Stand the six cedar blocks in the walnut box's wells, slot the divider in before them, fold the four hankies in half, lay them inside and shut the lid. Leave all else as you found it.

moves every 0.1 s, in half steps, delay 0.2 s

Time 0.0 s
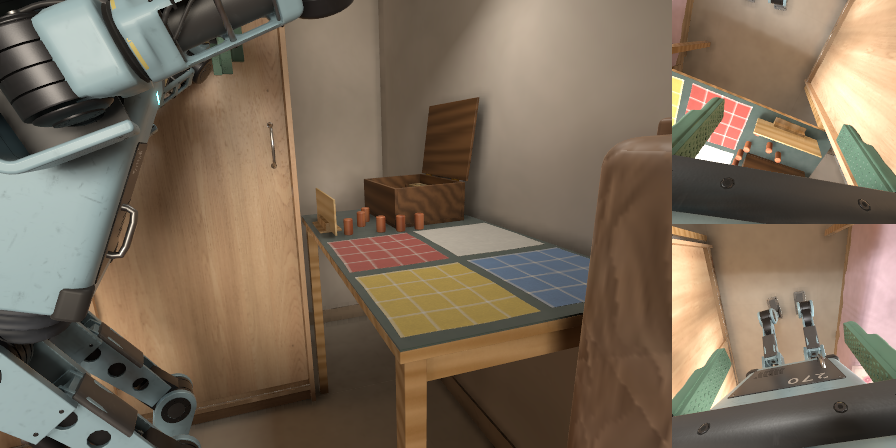C514 R450468427500600500542500409110e493449375 L429459482500600500458500591110e392441538

hold
E498509
E493530
E488550
E486556
E490541
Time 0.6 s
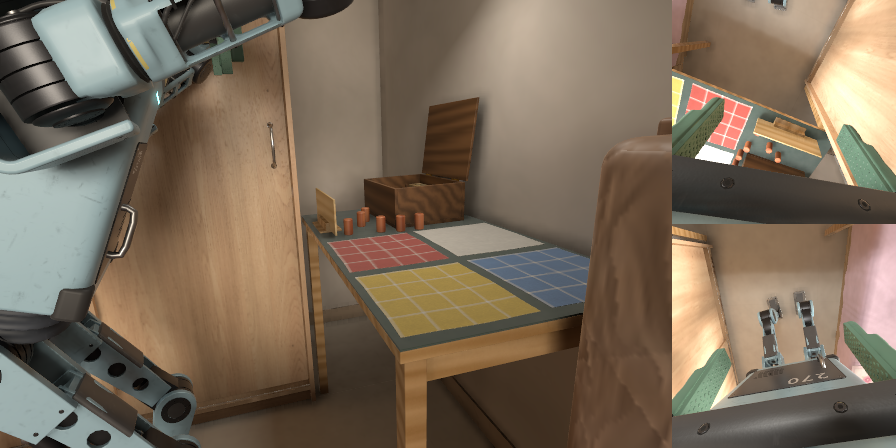C514 R450468427500600500542500409110e493449375 L429459482500600500458500591110e392441538

hold
hold
hold
hold
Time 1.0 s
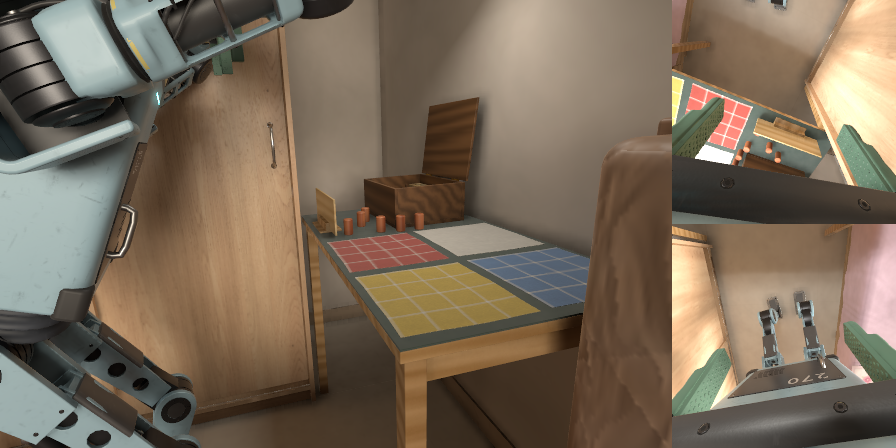C514 R450468427500600500542500409110e493449375 L429459482500600500458500591110e392441538

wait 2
R522522476502500497500e508494453
R544542452503500492500e512484401
R555550438505500491500e508484378
R555548438505500491500e498486379
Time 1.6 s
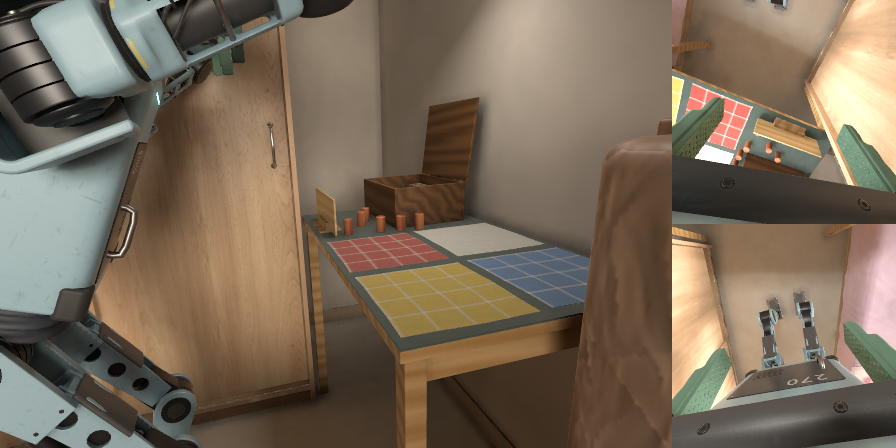C514 R452470426501600500542500409110e494449371 L429459482500600500458500591110e392441538

R556546443505500491500e491492386
R557548446504500490500e494514400
R558550444504500490500e498536412
R557552441504500490500e498550416
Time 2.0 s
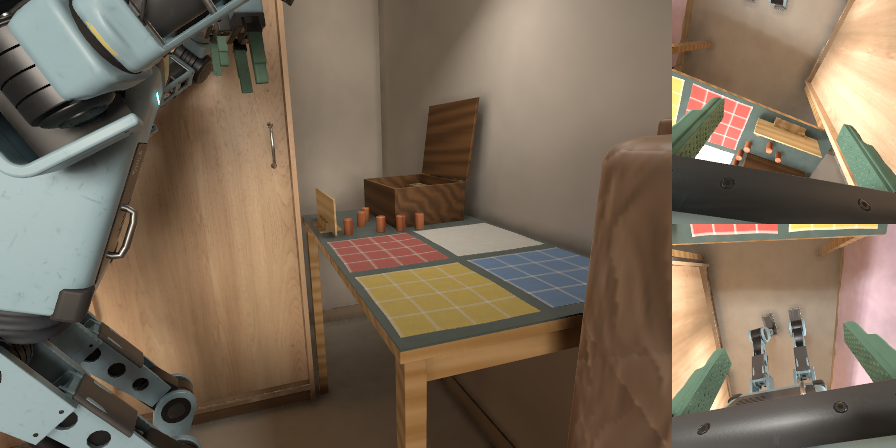C514 R464481413508600504542500409110e494447345 L429459481500600500458500591110e392441538

R557552441504500490500e492552415
R557556441504500490500e486558416
R555552442504500490500e478554418
R553552441504500490500e469550417
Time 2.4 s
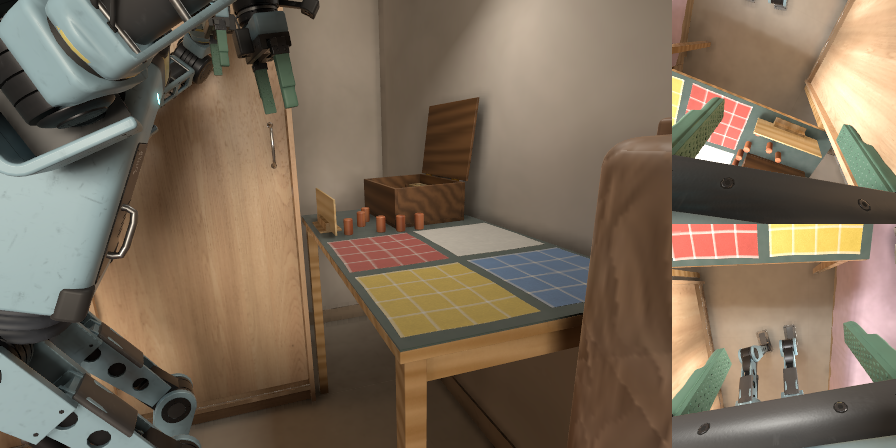C514 R476492400514599507542500409110e493456326 L429459482500600500458500591110e392442538

R554552444504500490500e464548421
R550546449504500490500e460536428
R532530468e471520456
Re490508486
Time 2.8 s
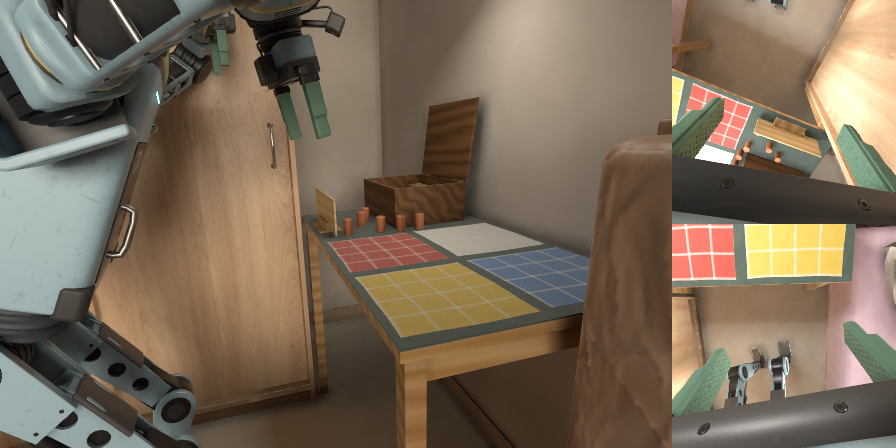C514 R488503388521597510542500409110e487467308 L429459482500600500458500591110e392441538

hold
R499500502500502500500
R500500500
hold
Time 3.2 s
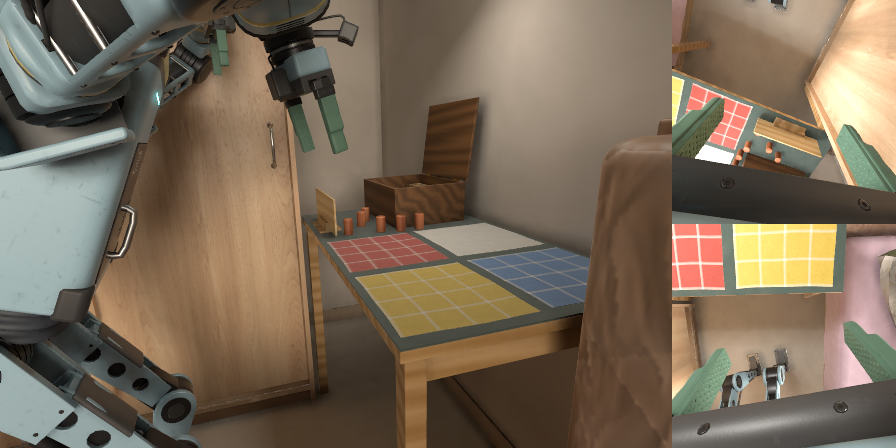C514 R492507384523597511542500409110e483470303 L429459482500600500458500591110e392441538

E500502
E497512
E494525
E492531
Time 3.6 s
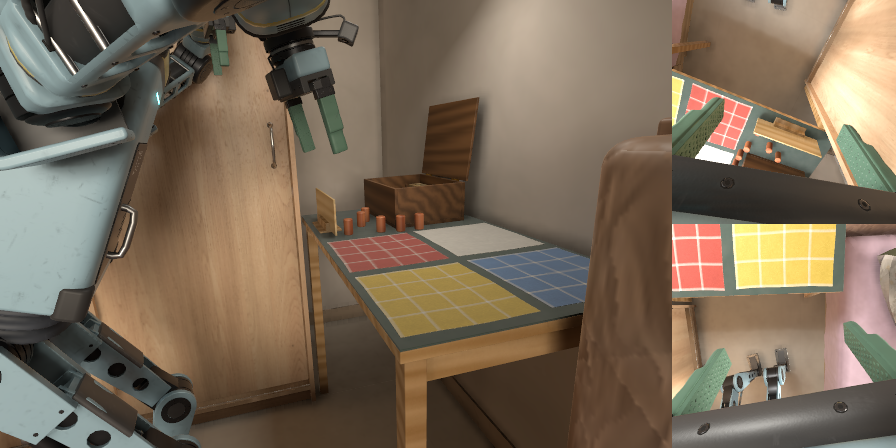C514 R492507384523597511542500409110e484470303 L429459481500600500458500591110e392441538

hold
hold
hold
hold
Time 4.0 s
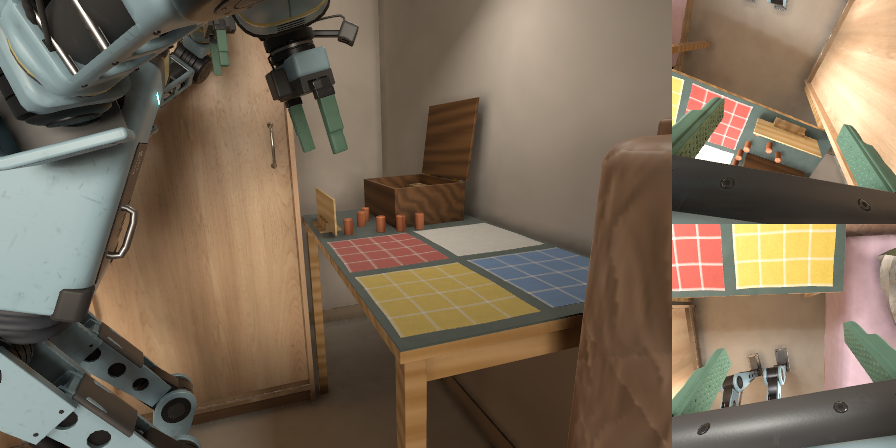C514 R492507384523597511542500409110e484470303 L429459482500600500458500591110e392441538

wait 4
L503502499
L505504499
L508508498497498501500
L513510498495496501500e512514503
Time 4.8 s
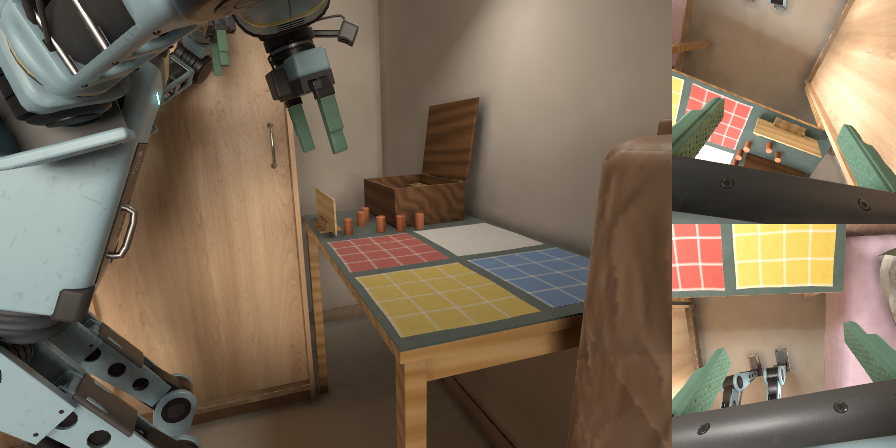C514 R492507384523597511542500409110e484470303 L429459481500600500458500591110e392442538

L518514497493496500500e516520505
L522518494493496500500e519522504
L525524493493494500500e521526503
L528528491490492501500e525534505
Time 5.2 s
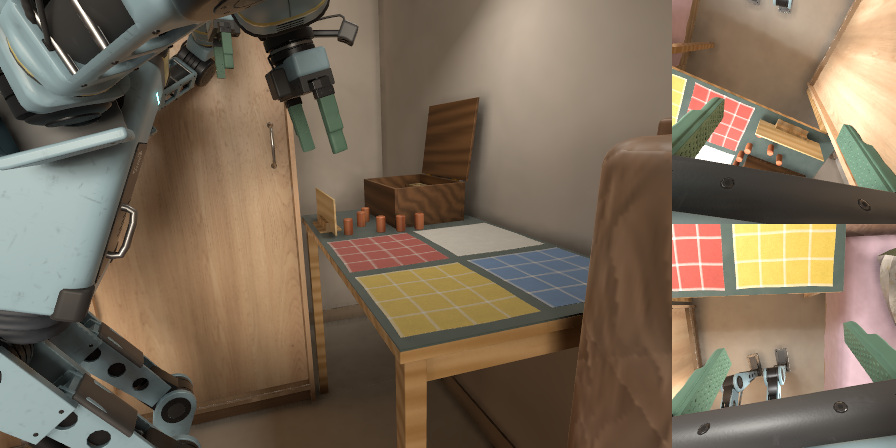C514 R492507384523597511542500409110e484470303 L432461481499600497456503590110e394444538

L531530490487492502500e526536503
L534534489487492502500e529542503
L535538488487490502500e528548504
L536542486485488503500e529552503
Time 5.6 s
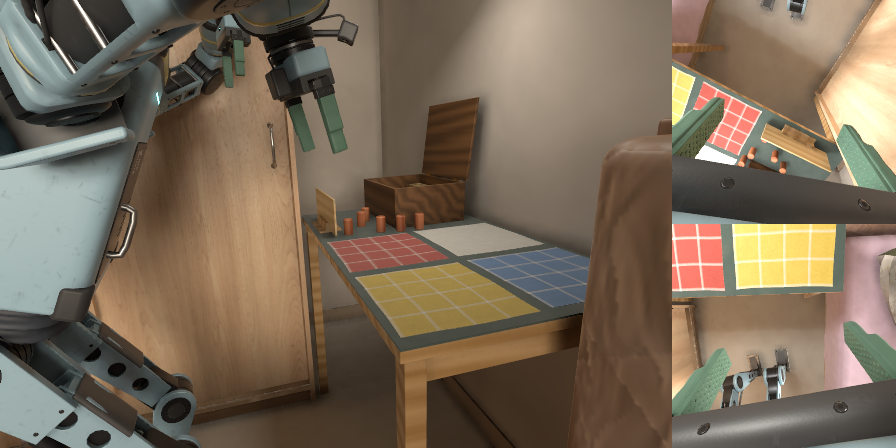C514 R492507384523597511542500409110e484470303 L438467479499599489452509587110e399451539

L539544485482486503500e526556503
L540550484481484505500e525562501
L541554482481484505500e526572499
L539554481481482505500e524572495
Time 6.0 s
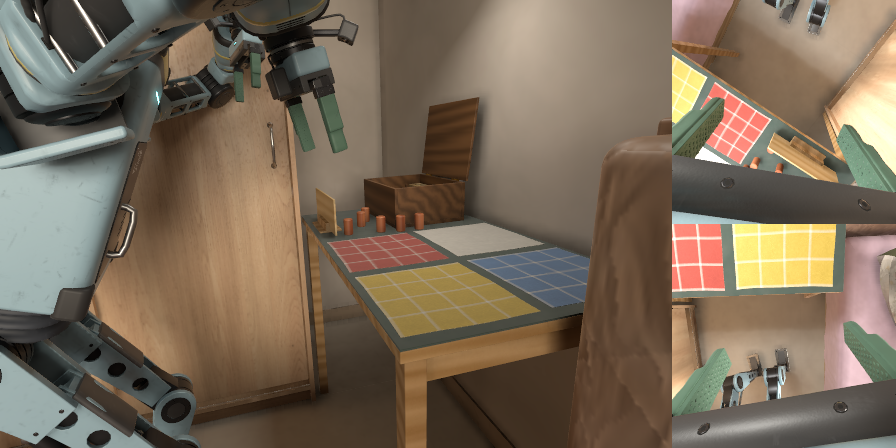C514 R492507384523597511542500409110e484470303 L446476476498598478444517581110e405462540

L537560480480480507500e520578493
L537562480479480509500e517582491
L537564480477478508500e507584492
L535566479476476509500e505586487
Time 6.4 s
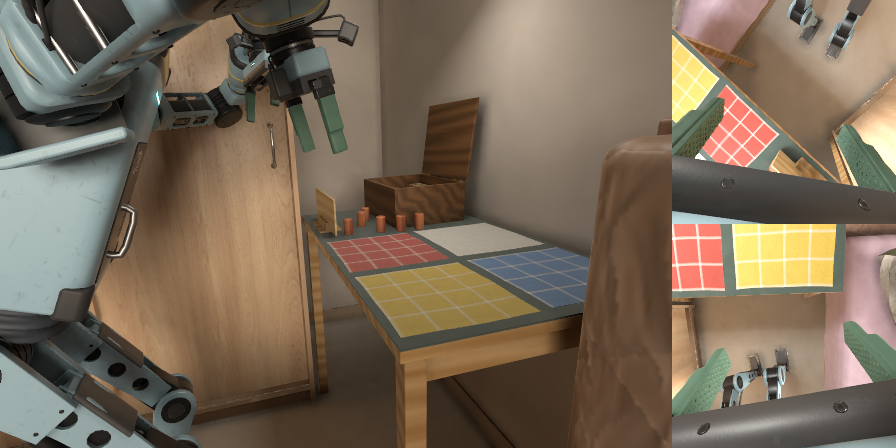C514 R492507384523597511542500409110e484470303 L454488472497593464433525570110e410478539

L531568479477476512500e500588484
L528570479479474513500e494588483
L527572481479472513500e487588479
L524574482479472513500e482588476
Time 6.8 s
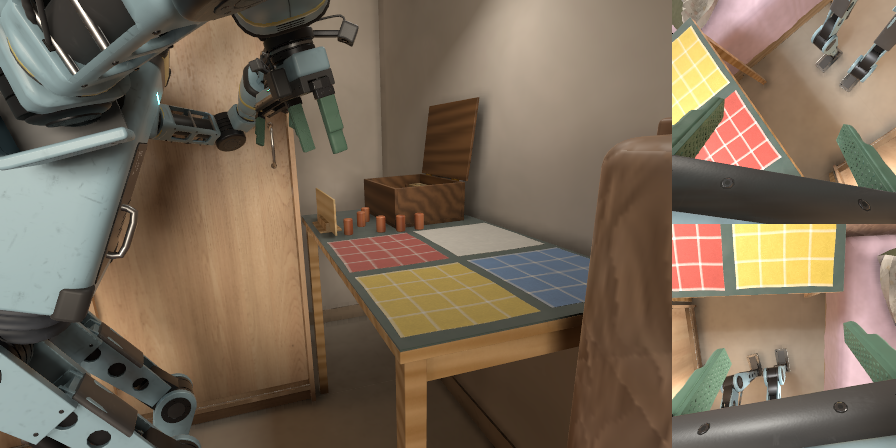C514 R492507384523597511542500409110e484470303 L462502468498585448420530552110e412496536

L522574482479472516500e476584474
L516576484481472517500e472582472
L512574486481470517500e466580471
L510576487481470517500e462576469
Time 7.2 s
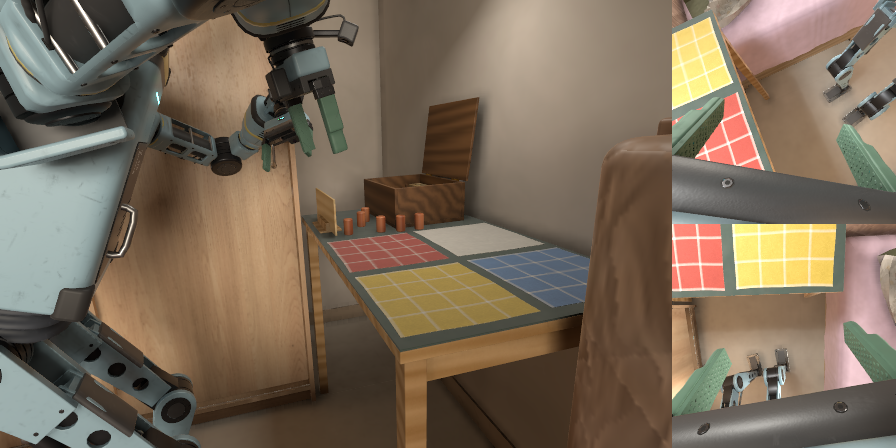C514 R492507384523597511542500409110e483470303 L467518464501576435408527530110e408515531

L507576488483470518500e461570468
L502576489485472519500e457564466
L498574492486472520500e455558467
L495570493487474518500e455552467
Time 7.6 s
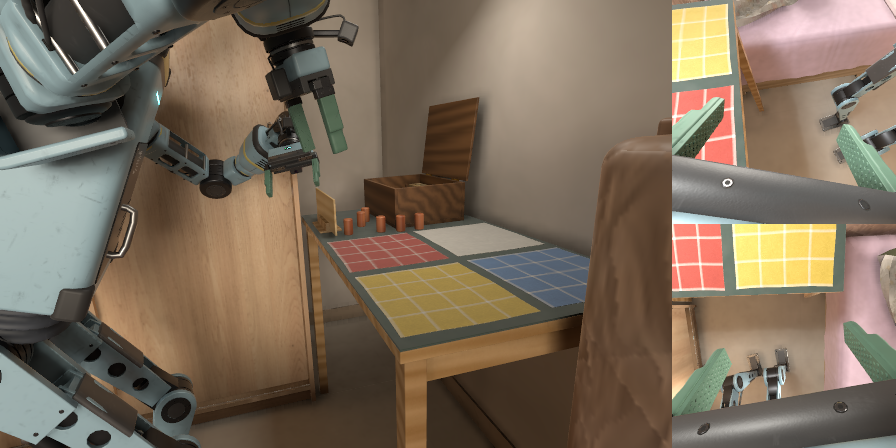C514 R492507384523597511542500409110e484470303 L469534461507567426402517505110e400531525

L492570493489474519500e455548467
L490566494490476517500e455542467
L489562496491478516500e455538470
L486558496493478517500e458532473
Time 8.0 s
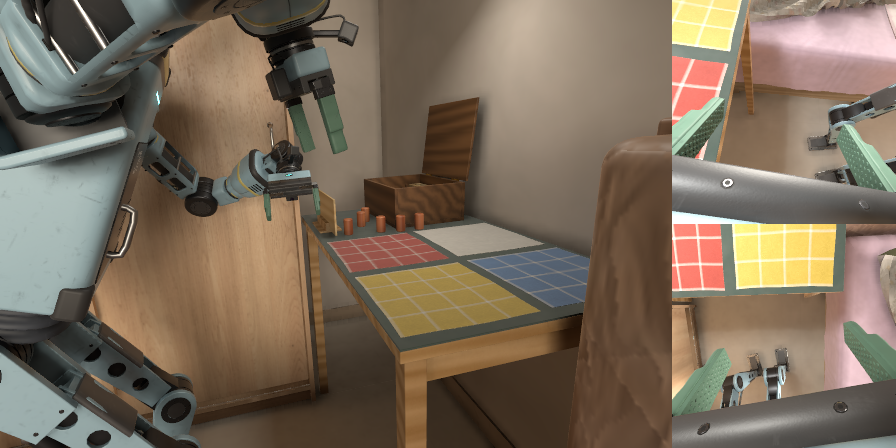C514 R492507384523597511542500409110e484470303 L468550459513561422401502485110e390543518

L486554496494480515500e459528474
L485546498495484513500e464522475
L485542498495486513500e469518478
L488536497496488511500e473514482
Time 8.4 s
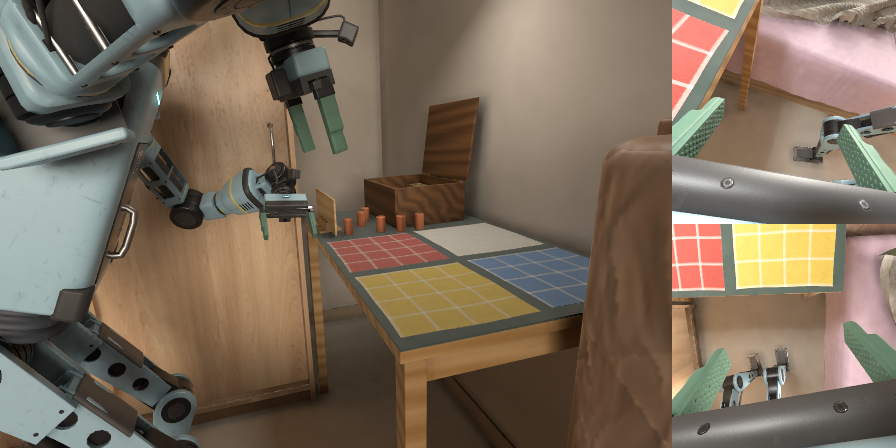C514 R492507384523597511542500409110e484470303 L465562458519558421405489469110e381550511

L489532498498490508500e476512486
L491524499499492506500e481508489
L493516500500494504500e486506492
L496508500
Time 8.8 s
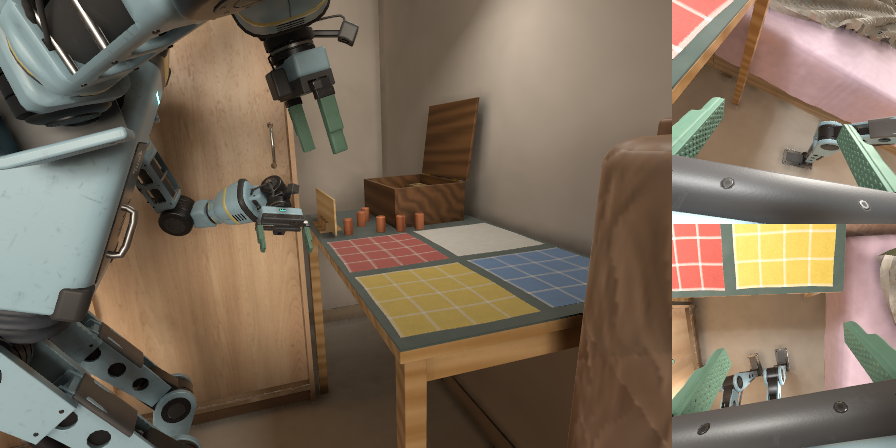C514 R492507384523597511542500409110e484470303 L463570458522557421410480461110e375553507

L498504499499498502500
hold
hold
hold
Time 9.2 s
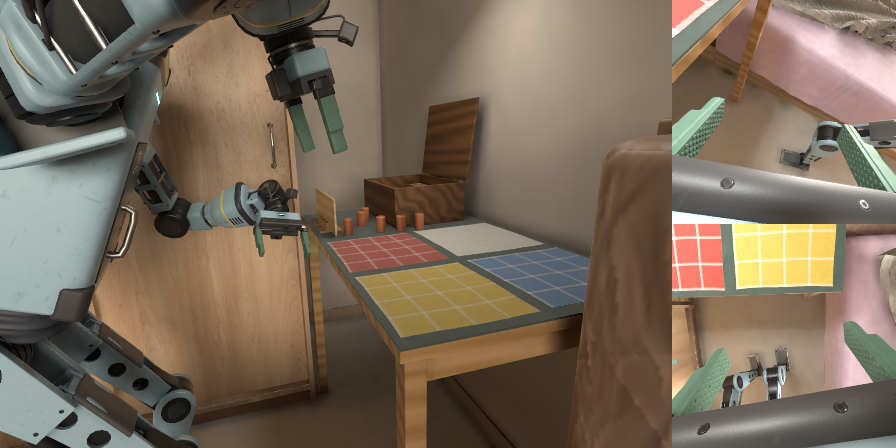C514 R492507384523597511542500409110e484470303 L462573458523557421412478459110e373554506

hold
L499506502499498502500
L499518502497492505500
L496532502493484508500
L495546504491476511500
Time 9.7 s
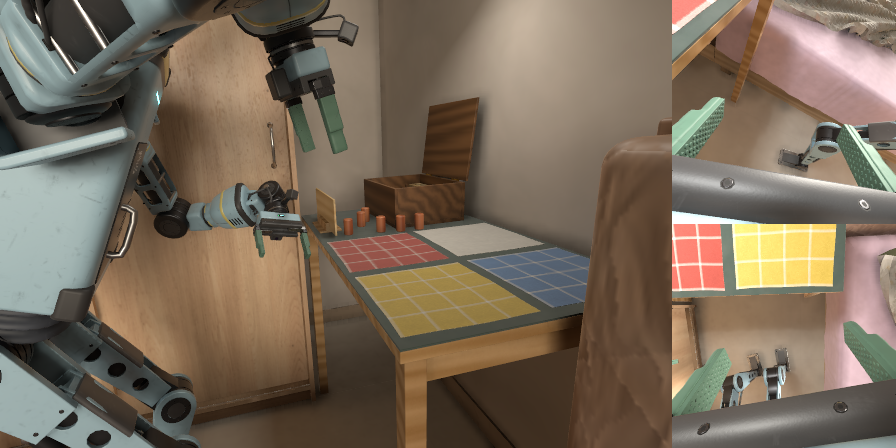C514 R492507384523597511542500409110e484470303 L461574458523557421413476458110e373554506

L490562506491472516500e457516466
L483576509489466519500e450518459
L472590512490460522500e440516456
L459604515490456525500e432510454
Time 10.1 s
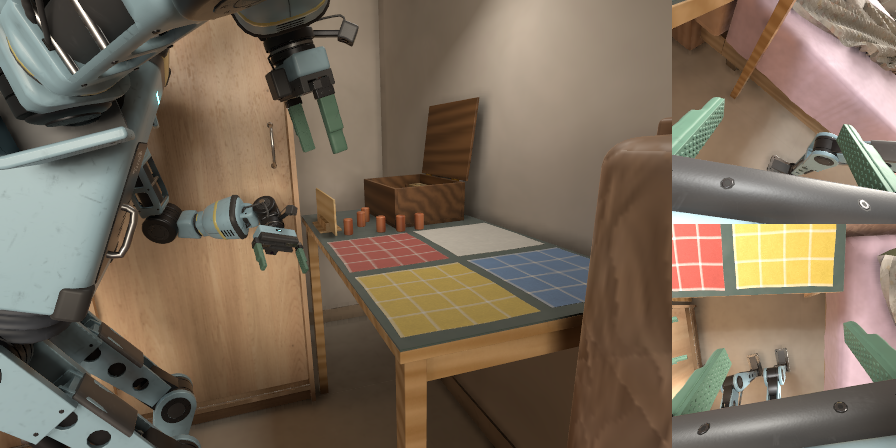C514 R492507384523597511542500409110e484470303 L460585459532554422424465445110e366557501

L444612516490452529500e425506450
L427622518493452533500e422502448
L409626517495452532500e421496445
L391624518499452534500e419488444
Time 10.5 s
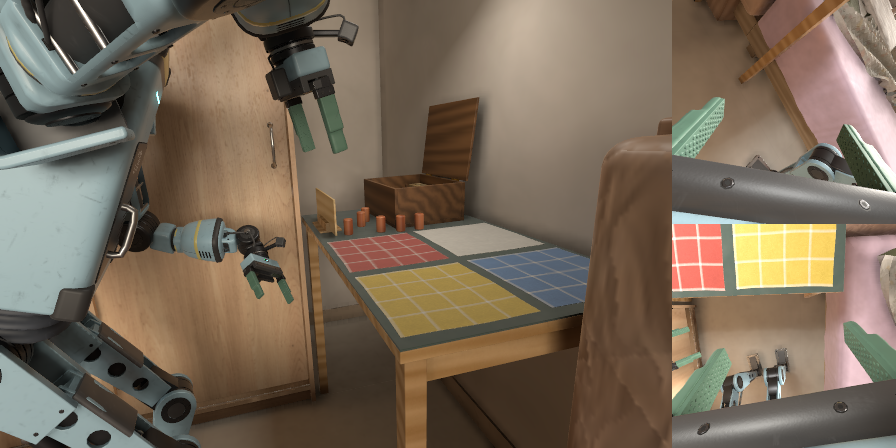C514 R492507384523597511542500409110e483470303 L450607463546556431455448427110e352559492

L374620517501452535500
L363612513502454536500
L355600511503460534500
L354584505505464531500
